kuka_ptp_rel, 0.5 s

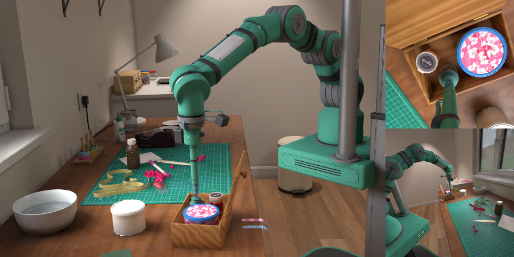R joints -89 39 16 61 -21 76 43, 70 672 59, 0 0 -100, -41 91 0, 0. Torso joints 455. Camera -751 1371 535, 74 -63 -25, -66 -75 -5

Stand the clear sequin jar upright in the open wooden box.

PTP_REL {A1 -0.06, A2 0.41, A3 0.43, A4 0.04, A5 0.38, A6 -1.08, A7 0.43}
